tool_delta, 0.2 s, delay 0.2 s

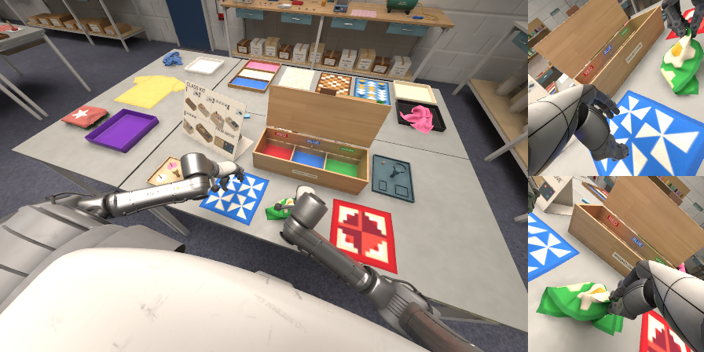R 137 641 310, 1 100 0, 26 0 96, 0, tips 17 40 136, 25 54 136, 7 54 137, -12 51 131. L -132 640 413, 0 100 0, -69 0 -72, 59, tips 12 -13 134, 25 -88 136, 7 -88 135, -11 -89 132. Base. Head 20 54. Camera 743, 0 82 58, 100 0 0

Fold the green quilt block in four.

R498520499500501468500t503524491i497489496m499491496r500500500 L517501501500500512501t500500500i500500500m500500500r500500500 B500500500
